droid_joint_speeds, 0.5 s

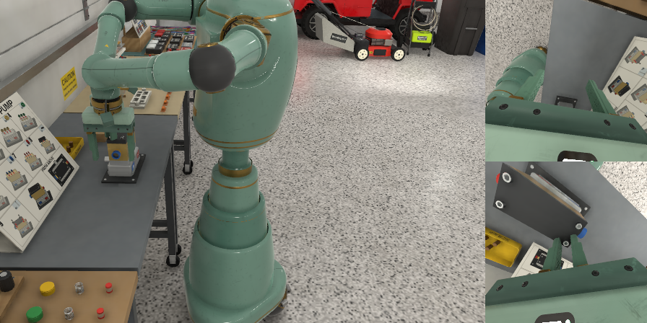R joints 100 -5 -118 80 -98 74 -155, 418 66 1005, 0 0 -100, -57 82 0, 18. L joints 107 67 -113 116 -118 93 -82, 398 328 1070, 0 0 -100, 98 -21 0, 77. Torso joints 436. Base. Camera 331 1276 1567, -24 -84 -49, -97 25 4

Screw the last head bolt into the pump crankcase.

[0.00, 0.00, 0.00, -0.01, 0.00, 0.00, -0.01, 0.94, 0.00, 0.00, 0.00, 0.00, 0.00, 0.00, 0.00, 0.30, 0.000, 0.000, 0.000, 0.000]
